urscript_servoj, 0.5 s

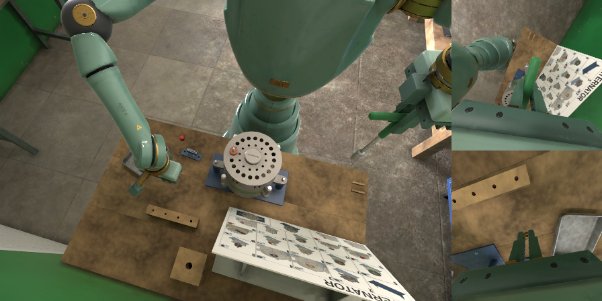R joints 93 37 -127 86 -105 61 -144, 489 -257 823, -1 0 -100, -6 -100 0, 9. L joints 109 54 -76 124 160 -133 -134, 359 218 1171, 0 -1 -100, 97 23 0, 14. Torso joints 359. Base. Camera 675 -20 1574, -40 -11 -91, -28 96 0
servoj([1.6294, 0.6399, -2.2105, 1.4941, -1.8373, 1.0619, -2.5124]) # right
rq_move(234) # right
servoj([1.9090, 0.9406, -1.3334, 2.1681, 2.7863, -2.3130, -2.3416]) # left
rq_move(222) # left
set_torso([0.359])
set_base([0.000, 0.000, 0.0000])

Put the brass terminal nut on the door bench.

servoj([1.4925, 0.6053, -2.1816, 1.3113, -1.8050, 0.9869, -2.5036]) # right
rq_move(255) # right
rq_move(255) # left
set_base([0.000, 0.000, -0.0001])
